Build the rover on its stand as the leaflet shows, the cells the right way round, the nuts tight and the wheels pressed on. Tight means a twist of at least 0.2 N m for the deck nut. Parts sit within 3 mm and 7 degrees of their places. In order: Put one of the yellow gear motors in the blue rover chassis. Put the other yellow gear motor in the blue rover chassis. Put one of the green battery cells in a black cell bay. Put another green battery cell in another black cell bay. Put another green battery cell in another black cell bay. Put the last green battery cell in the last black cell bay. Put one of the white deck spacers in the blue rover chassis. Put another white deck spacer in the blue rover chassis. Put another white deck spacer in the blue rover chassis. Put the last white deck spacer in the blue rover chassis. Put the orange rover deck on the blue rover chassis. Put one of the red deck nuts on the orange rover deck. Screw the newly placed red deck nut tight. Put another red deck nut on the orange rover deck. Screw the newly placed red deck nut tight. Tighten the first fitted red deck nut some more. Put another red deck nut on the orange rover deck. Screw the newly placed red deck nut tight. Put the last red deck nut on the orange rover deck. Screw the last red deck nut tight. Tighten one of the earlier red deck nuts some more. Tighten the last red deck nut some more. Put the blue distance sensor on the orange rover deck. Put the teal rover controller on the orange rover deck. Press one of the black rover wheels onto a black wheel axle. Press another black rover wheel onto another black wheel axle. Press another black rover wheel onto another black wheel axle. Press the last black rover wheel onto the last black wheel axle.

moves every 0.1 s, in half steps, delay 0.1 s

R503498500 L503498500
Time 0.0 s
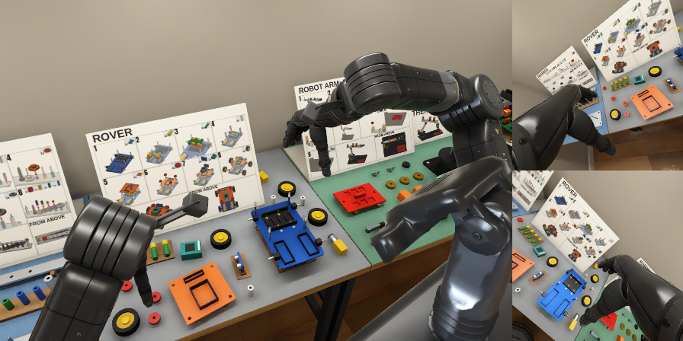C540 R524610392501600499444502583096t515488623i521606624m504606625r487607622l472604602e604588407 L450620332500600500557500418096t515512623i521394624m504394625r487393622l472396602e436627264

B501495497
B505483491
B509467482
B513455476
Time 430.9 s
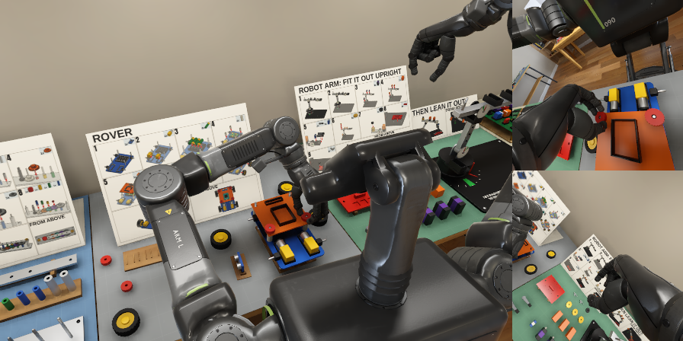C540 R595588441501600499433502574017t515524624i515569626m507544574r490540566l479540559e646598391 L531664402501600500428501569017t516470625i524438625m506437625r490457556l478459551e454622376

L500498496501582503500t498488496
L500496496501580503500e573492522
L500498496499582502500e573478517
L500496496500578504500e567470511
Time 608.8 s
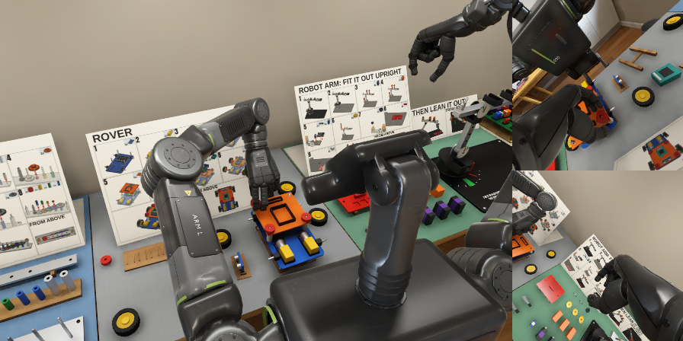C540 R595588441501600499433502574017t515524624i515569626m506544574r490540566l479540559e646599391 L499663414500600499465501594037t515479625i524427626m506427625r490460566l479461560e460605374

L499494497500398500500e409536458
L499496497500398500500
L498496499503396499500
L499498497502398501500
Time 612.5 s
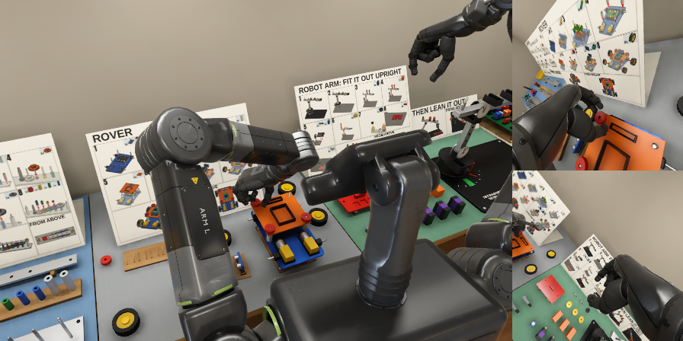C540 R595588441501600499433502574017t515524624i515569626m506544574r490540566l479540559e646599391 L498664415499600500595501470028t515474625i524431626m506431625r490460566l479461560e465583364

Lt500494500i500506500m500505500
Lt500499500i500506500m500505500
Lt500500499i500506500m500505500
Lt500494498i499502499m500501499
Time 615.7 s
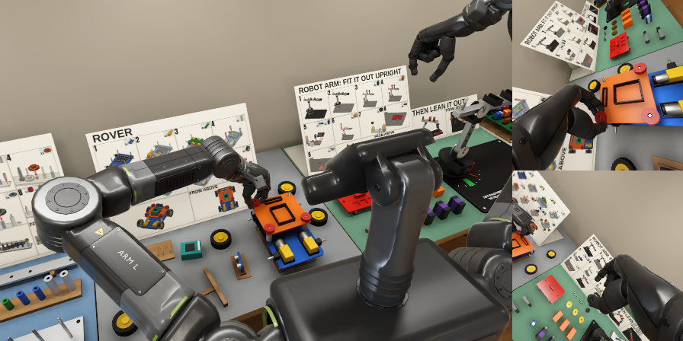C540 R595588441501600499433502574017t515524624i515569626m506544574r490540566l479540559e647598391 L499664415499600500429499429017t516470625i524438625m507438625r490458556l478458551e425604346

L501496498499582497500
L501496498499582497500e516548541
L501498498499582497500
L503496497501582498500
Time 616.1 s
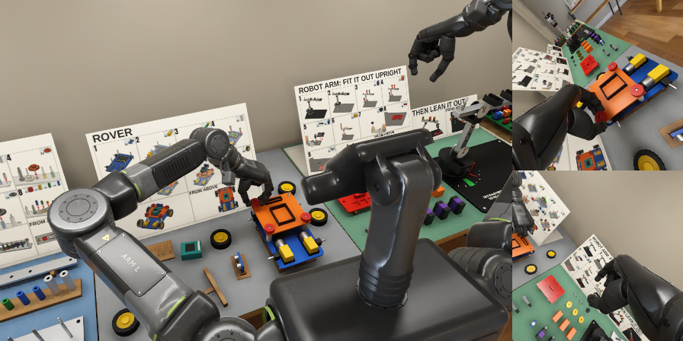C540 R595588441501600499433502574017t515524624i515569626m506544574r490540566l479540559e647599391 L499664415500600500403500476017t516470625i524438625m507438625r490457556l478458551e425616351

L503496497500582500500e544522553
L501496496498582499500
L501496496498582499500
L501498496498582499500t498487496e563508554
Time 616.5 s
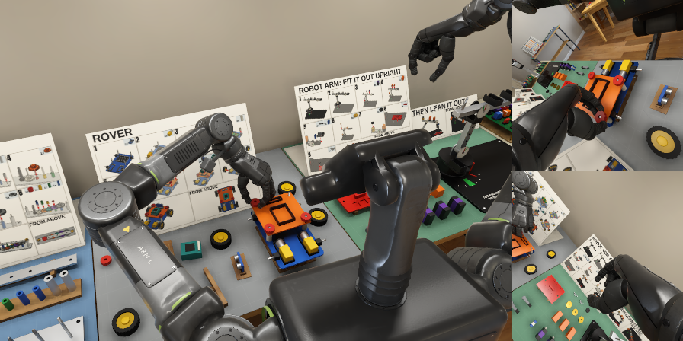C540 R595588441501600499433502574017t515524624i515569626m506544574r490540566l479540559e646599391 L499664415500600500405500530017t516470625i524438625m507437625r490457556l478458551e432621361

L503498497500582500500e566492551
L501498496499582502500
L501498496499582502500e569494544
L503496497499582502500
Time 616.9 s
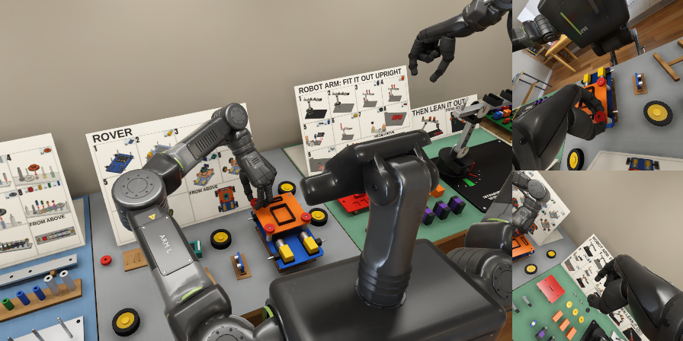C540 R595588441501600499433502574017t515524624i515569626m506544574r490540566l479540559e646599391 L499664414501600500434501575017t514470624i524438625m507437625r490457556l478458551e444621370

L503496497500582500500e567488532
L501498496500584500500e565462525
L501496496499582502500e569430516
L502496494499582502500e568420507
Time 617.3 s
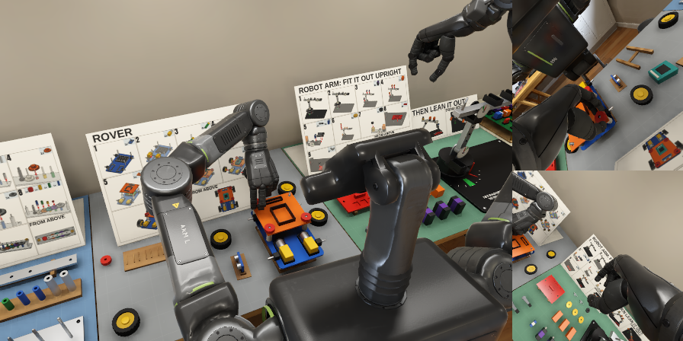C540 R595588441501600499433502574017t515524624i515569626m506544574r490540566l479540559e646599391 L498664414501600500484500599017t514470624i524438625m507437625r490457556l478458551e455618376

L501494496499576502500e559436502
L502494494500566500500e545454500
L502494494499550502500
L501496496499536502500e519486501
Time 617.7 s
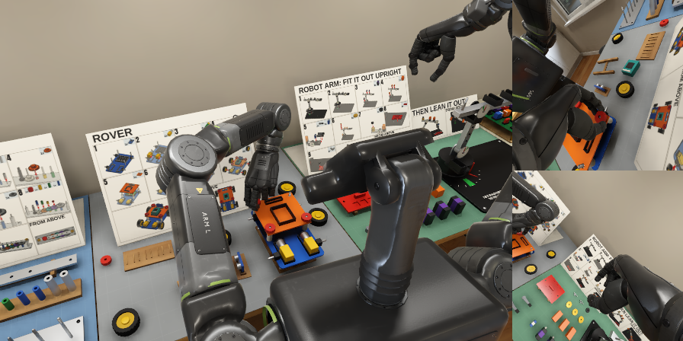C540 R595588441501600499433502574017t515524624i515569626m506544574r490540566l479540559e646598391 L498664414501600499531500595017t514470624i524438625m507437625r490457556l478458551e466605376

L501496496500522500500
L501496496500510500500t501487497m499505498
hold
hold
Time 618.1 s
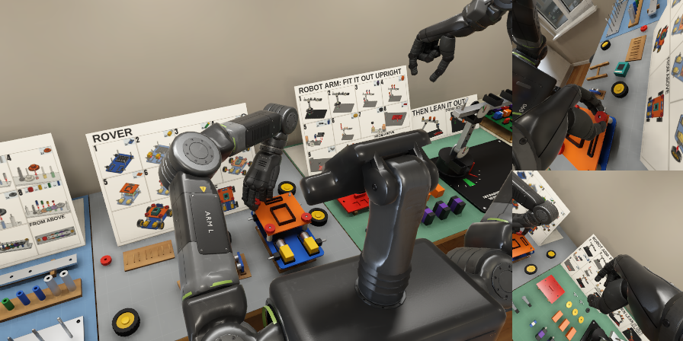C540 R595588441501600499433502574017t515524624i515569626m506544574r490540566l479540559e646599391 L498664414500600499543501590017t515470625i524438625m506437625r490457556l478458551e468604376

hold
Lt500493498i499504499m500503499
Lt500499500i500501500m500501500
L500498496t500501500i500499500m500499500
Lt500502500i500498500m500498500
Lt500502500i500498500m500497500
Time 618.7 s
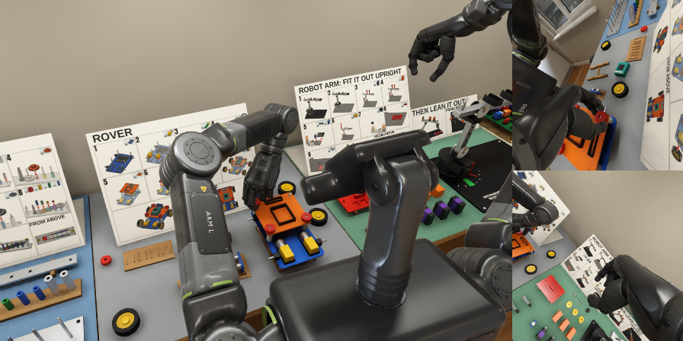C540 R595588441501600499433502574017t515524624i515569626m506544574r490540566l479540559e646599391 L498664414500600499543501590020t515471625i524437626m506436625r490457556l478458551e468604376

Lt500502500i500498500m500497500
Lt500507500i500493500m500492500r500501502l500501501
Li500493499m500494500r500502506l501502505
Lt500505499r500501504l500501504
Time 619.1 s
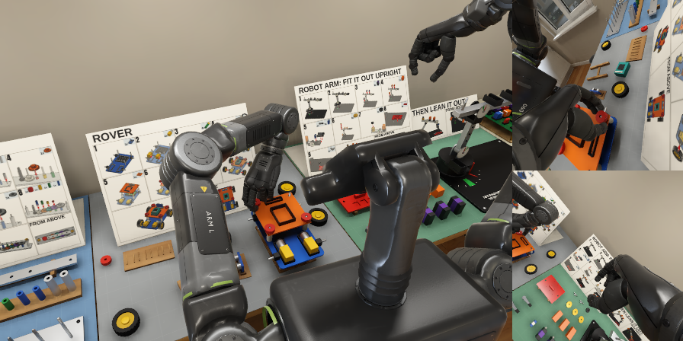C540 R595588441501600499433502574017t515524624i515569626m506544574r490540566l479540559e646599391 L499664414500600499543501590026t515474625i524433626m506432625r490457556l478458551e468604376

Lr500502504l500501503
Li499499500r500501505l501502503
Ll501502503
Lr500499503
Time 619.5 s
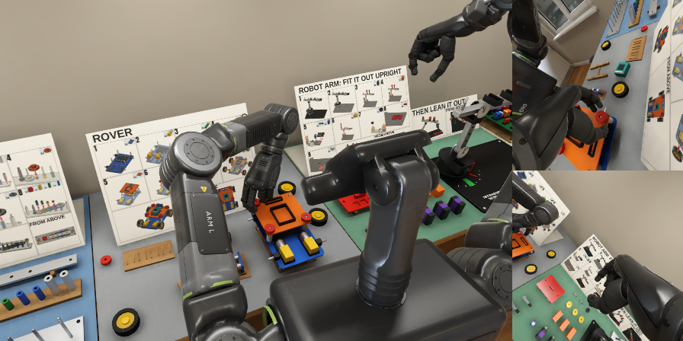C540 R595588441501600499433502574017t515524624i515569626m506544574r490540566l479540559e646599391 L498664414500600499543501590036t515479624i524428625m506428625r490460562l478461556e468604376

Lr500500502l500500502
L499498497500498500500r500500501
L496498499500490500500
L496498499500478500500l500499501
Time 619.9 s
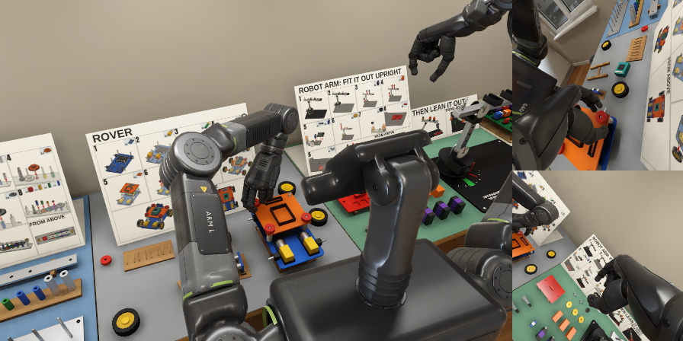C540 R595588441501600499433502574017t515524624i515569626m506544574r490540566l479540559e646599391 L498664414500600499542501591036t515479624i523427625m506428625r490460566l479462559e468604376

L497496497502464501500e494502500
L500496496502448501500
L499494497500434500500e481504495
L499496497501420498500
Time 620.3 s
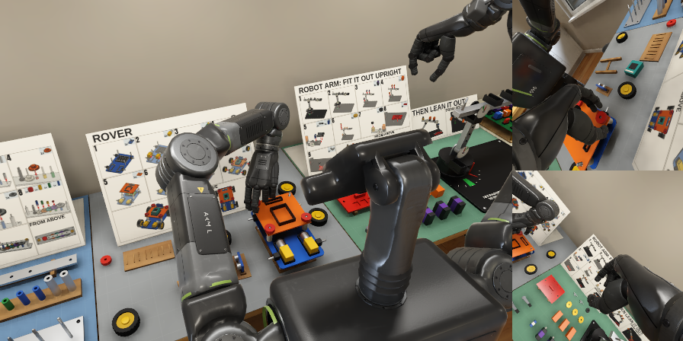C540 R595588441501600499433502574017t515524624i515569626m506544574r490540566l479540559e646599391 L498663414499600499516501599036t515479624i523427625m506428625r490460566l479461560e466604376

L498494499500408500500
L499494497500400500500e431522480
L499494497500398500500
L499496497501398498500e408532460
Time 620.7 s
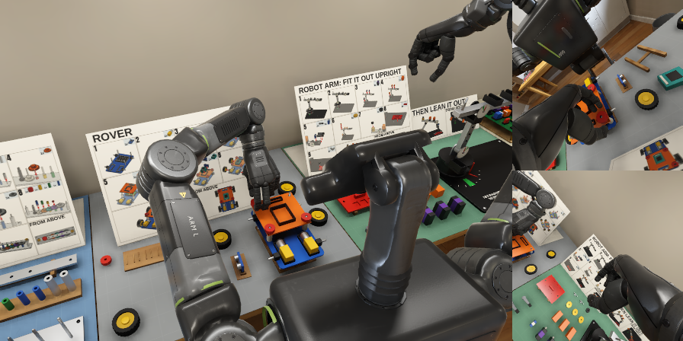C540 R595588441501600499433502574017t515524624i515569626m506544574r490540566l479540559e646599391 L499663414500600499455501589036t515479624i523427625m506428625r490460566l479461560e457606374

L499496497501398498500e408534454
L499498497501398498500
L500496500502398501500
L501498498502398501500e437476435
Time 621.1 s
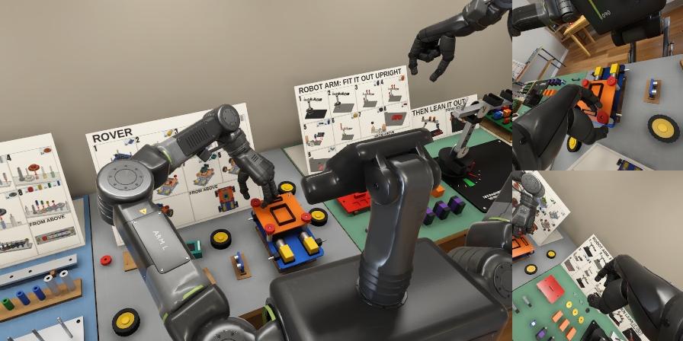C540 R595588441501600499433502574017t515524624i515569626m506544574r490540566l479540559e646598391 L499662415500600499408501540036t515479624i523427625m506428625r490460566l479461560e440611365

L501498498502398501500
L497500497502398501500e462448432
L499496497503398499500
L498496495503400499500e509404443
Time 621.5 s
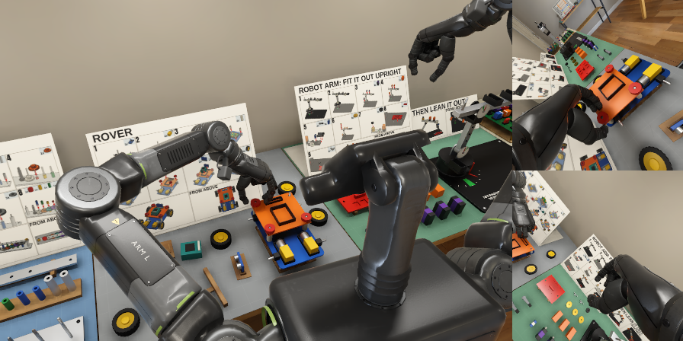C540 R595588441501600499433502574017t515524624i515569626m506544574r490540566l479540559e646599391 L499663416499600499404499472036t515479624i523427625m506428625r490460566l479461560e430605352

L501498496502404501500
L501496498502412501500e586362465
L501498498500428500500
L497498497500444500500
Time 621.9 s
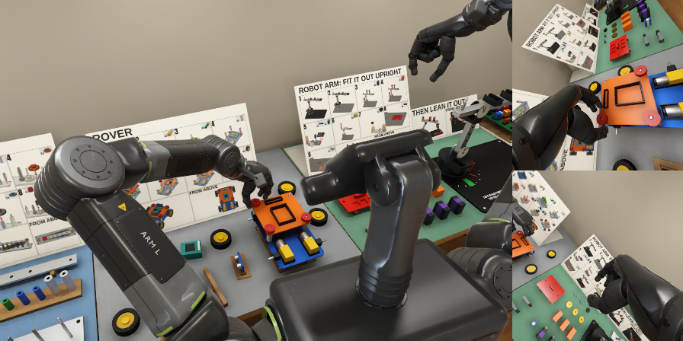C540 R595588441501600499433502574017t515524624i515569626m506544574r490540566l479540559e646599391 L499663416500600500439500421036t515479624i523427625m506428625r490460566l479461560e437583343

L497498497500452500500e592428490
L497498497502454501500e569454494
L499498497500450500500e554470499
L499498497500444500500e551478502
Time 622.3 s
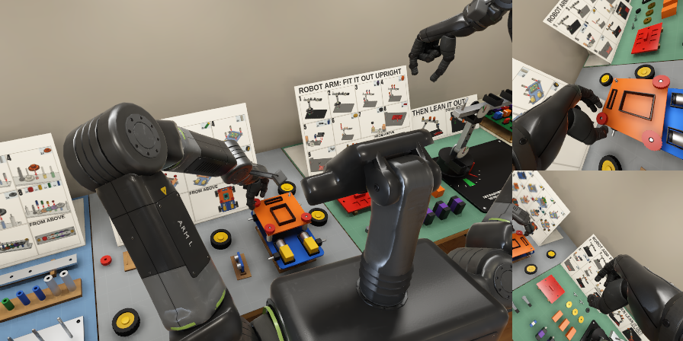C540 R595588441501600499433502574017t515524624i515569626m506544574r490540566l479540559e646599391 L499663416500600500467500405036t515479624i523427625m506428625r490460566l479461560e454568340

L499498497500438500500e540486507
L500498500502430501500e525500518
L498500499500416500500e512516535
L496502499500404500500e510528551
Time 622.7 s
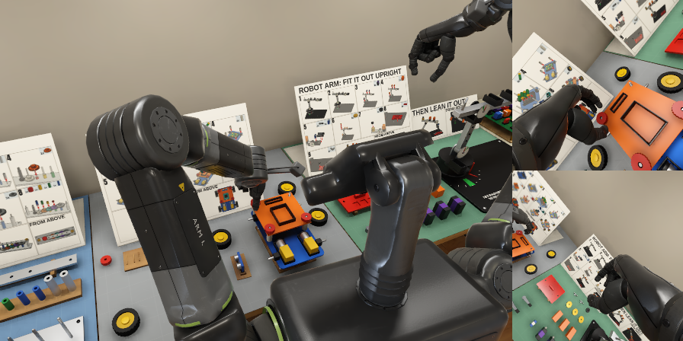C540 R595588441501600499433502574017t515524624i515569626m506544574r490540566l479540559e646599391 L498663416500600500510500401036t515479624i523427625m506428625r490460566l479461560e461565341

L497502497500398500500e512540564
L499504497500400500500e513550572
L501504496500408500500e511556571
L500502496499418502500e508558563
